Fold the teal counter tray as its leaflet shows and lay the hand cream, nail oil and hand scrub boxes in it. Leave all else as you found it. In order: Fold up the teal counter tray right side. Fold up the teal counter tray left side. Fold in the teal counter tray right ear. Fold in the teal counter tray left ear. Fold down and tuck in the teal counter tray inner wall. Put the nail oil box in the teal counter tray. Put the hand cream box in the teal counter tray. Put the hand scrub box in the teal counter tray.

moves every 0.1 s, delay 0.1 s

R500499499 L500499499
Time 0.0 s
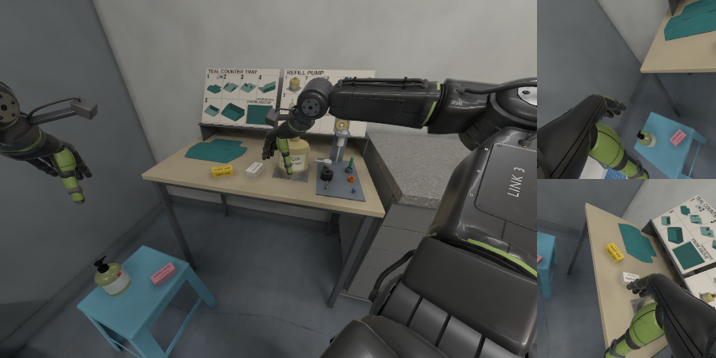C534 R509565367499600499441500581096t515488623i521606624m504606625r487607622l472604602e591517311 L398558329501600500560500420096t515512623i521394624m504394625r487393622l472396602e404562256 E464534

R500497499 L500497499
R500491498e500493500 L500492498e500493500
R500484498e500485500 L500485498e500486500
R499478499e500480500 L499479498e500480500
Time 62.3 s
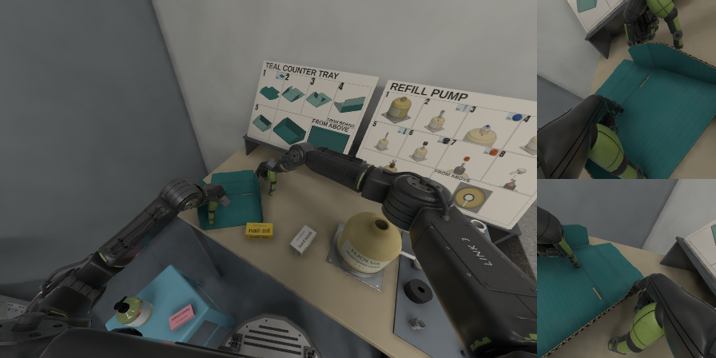C545 R497626366477596482436499577052t515501625i514593625m507543574r490540566l479539559e573568301 L458631343501600500482501402074t513514622i514395624m506456575r490460567l478461560e400607270 E508545

R488483489506484494500
R490484484507486494500e503485502 Lt504496502
R495490480507492494500e513482500 Li502499500
R499495478507498495500 Lt503495502e497501494
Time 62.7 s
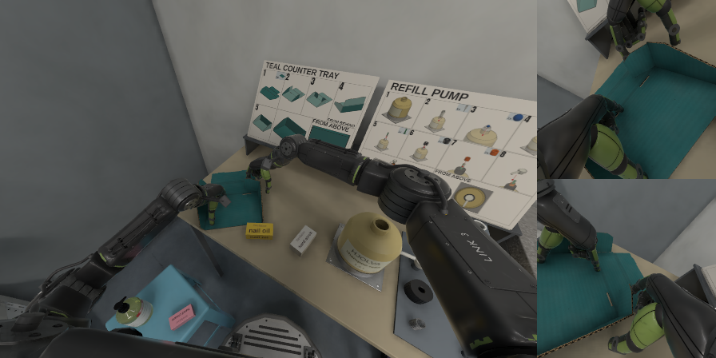C545 R493621362489598486421500562052t515501625i515593625m507543574r490540566l479539559e571564302 L459631343501600500482501402074t514514622i514395624m506456575r490460567l478461560e401607270 E508545

R503499479504500497500 Lt504495501
R506500482502500499500 Lt504495501i503499499
R507500486
R506500487500498499500i501499500 Lt504494502
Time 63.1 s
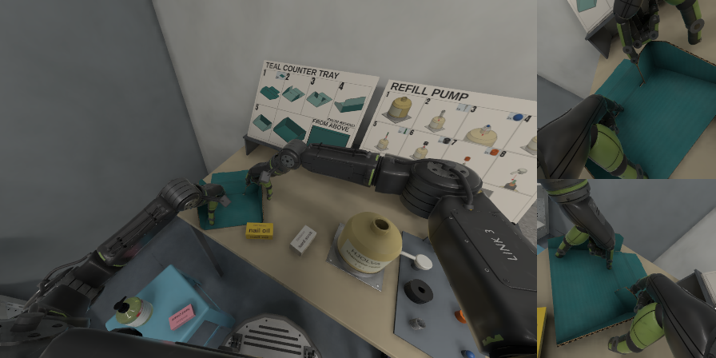C545 R494620352494600493420499560052t515501625i515593625m507543574r490540566l479539559e578558301 L458631343501600500482500402073t514514622i515395624m506456575r490460567l478461560e400606270 E508545

R500501480503493497500
R495502473507488496500 Lt504495501
R495501477509486495500i500498500 Lt504494501
R499501487510486494500e501492500
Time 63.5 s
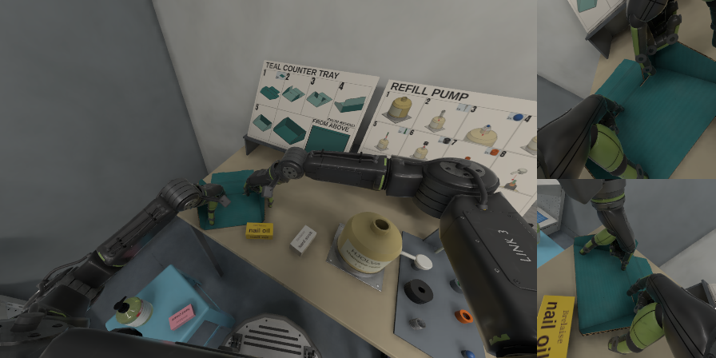C545 R494620343499600500413499550052t515501625i516593625m507543574r490540566l479539559e582557300 L458631343501600501482501402073t515514622i516395624m506456575r490460567l478461560e400606270 E508545

R502501492510487494500i499500500e501492500 Li501498499
R503501494510487495500e504492499 Lt505495501
R503503494511486495500e504494499 Lt504495501
R503503494511486494500e502496500
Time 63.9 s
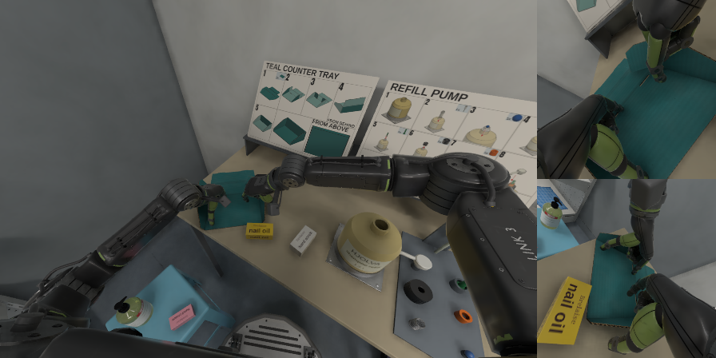C545 R495621340506598517405500531052t515501625i515592625m507543574r490540566l479539559e583553300 L458631343501600500482500402074t515514622i516394624m506456575r490460567l478461560e400605270 E508545

R502504494510487494500
R501505495510487494500 Lt504494502
R500507497511487494500
R498508500511487494500
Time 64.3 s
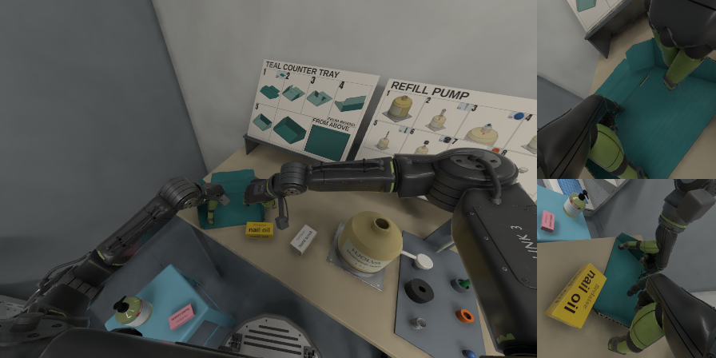C545 R496622338509593535401506512052t515501625i515592625m507543574r490540566l479539559e584551300 L458630343501600500482500402074t515514622i515395624m506456575r490460567l478461560e400606271 E508545

R497509501510487493500 Lt504494502
R494509502510488494500
R489507501506493496500 Lt504494501
R485507499
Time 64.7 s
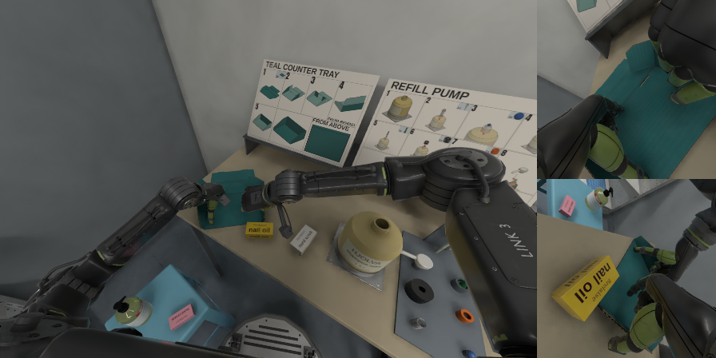C545 R494626339510586550401514495052t515501625i515592625m507543574r490540566l479539559e581552301 L458630343501600500482500402074t515514622i515395624m506456575r490460567l478461560e400606271 E508545

R490510500 Li501498499
R498515500 Lt505495501
R503512500500500500500 Lt504494502
R504511501t501501500
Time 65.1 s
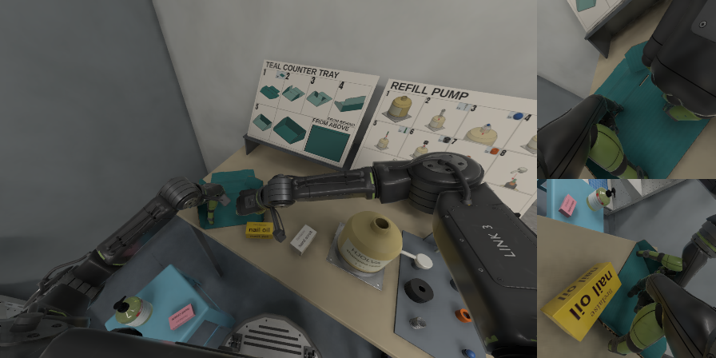C545 R490628339509586551401514494052t514500624i513591625m507543574r490540566l479539559e577555302 L458630343501600500482500402073t515513622i515394623m506456575r490460567l478461560e400606271 E508545

Ri504502501
Ri505502501 Li501499500
Lt505495501
Ri506503501
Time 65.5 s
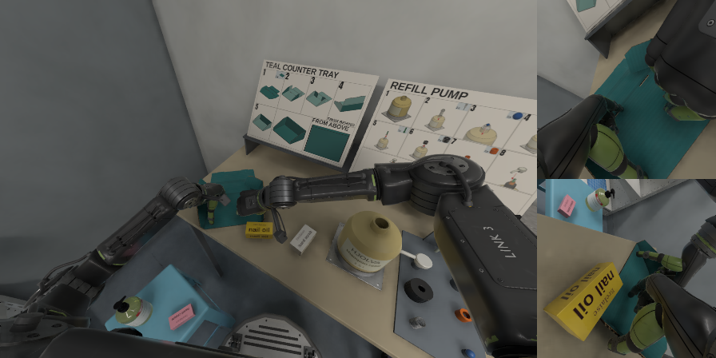C545 R490629339507585551401512494051t515501624i512591625m507543574r490540566l479539559e578556302 L458630344501600500482500402074t514513622i515393623m506456575r490460567l478461560e400606271 E508545

R502510502499501497500i507503501
Lt505495501i501501500
R503510502i507504500 Lt506495501i502502500
Ri507504500 Li502503501
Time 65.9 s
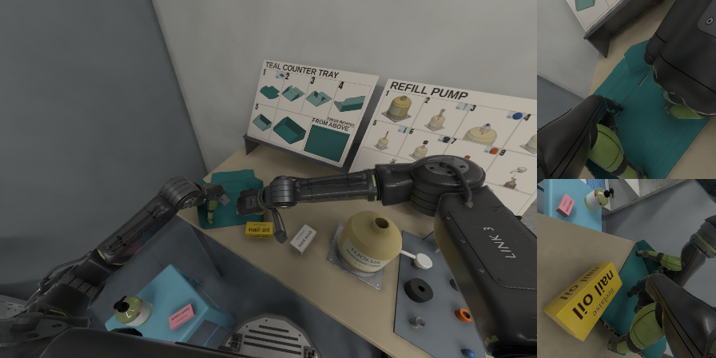C545 R490629339507585552401511494051t515501624i513591626m507543574r490540566l479539559e578556302 L458630343500600499482499402073t514512622i515392623m506456575r490460567l478461560e400606272 E508545

Ri507504500
Li502504502
Ri507504500 Li501505502
hold
Ri507504500 Li501505502
Li501506503
Lt505495502
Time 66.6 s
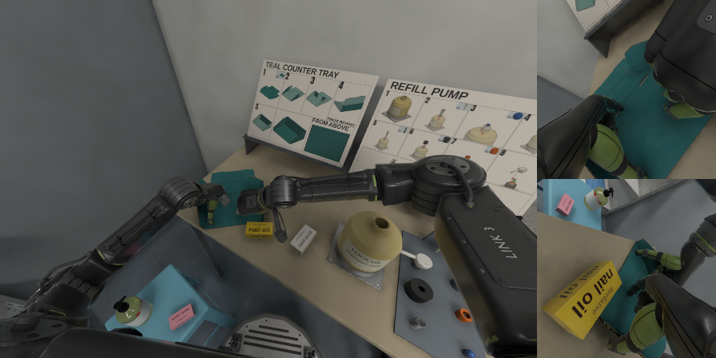C545 R490628340507585552401511494052t515501624i515592625m507543574r490540566l479539559e579556302 L458630343501600499481500402074t515513622i515392623m506456575r490460567l478461560e400606271 E508545

Ri507503501
hold
L500504498i502504502
Ri507504500 L500485498t504494501
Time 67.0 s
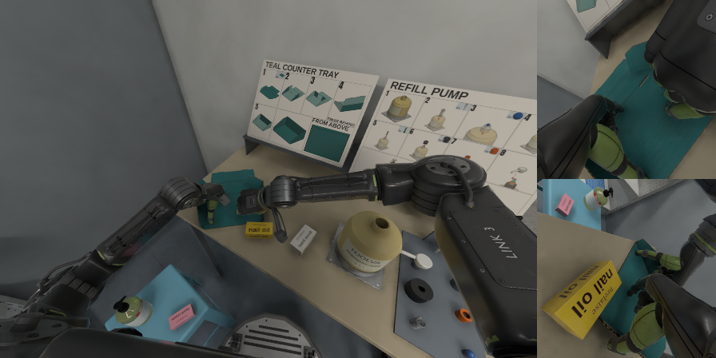C545 R490628340507585552401511494052t515501624i515592626m507543574r490540566l479539559e579556302 L458630344501600500482500402074t515514622i515395624m506456575r490460567l478461560e400606271 E508545

L493466501500500498500i501505502
L479457505499501494500t498501500i499500500
Rt499500500 L469460507498502491500t497503501i499497499
L465464508498503490500t497503500i499496498
